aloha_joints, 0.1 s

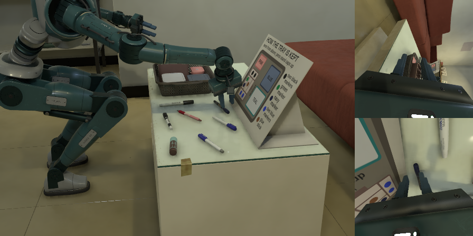R joints 61 50 -63 50 -83 72 73, 576 -416 444, 20 36 -91, -96 -9 -25, 28. L joints 111 104 -134 119 165 -13 -31, 439 352 581, 80 -51 -30, 0 -51 86, 38. Torso joints 3. Base. Camera 98 -1791 988, 19 90 -38, 97 -22 -4
[1.933, 1.812, -2.341, 2.068, 2.880, -0.220, -0.540, 0.34, 1.063, 0.877, -1.095, 0.877, -1.456, 1.251, 1.282, 0.25, 0.003, 0.000, 0.000, 0.000]

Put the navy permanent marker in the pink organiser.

[1.933, 1.812, -2.341, 2.068, 2.880, -0.220, -0.540, 0.34, 1.053, 0.876, -1.094, 0.873, -1.452, 1.249, 1.262, 0.25, 0.003, 0.000, 0.000, 0.000]
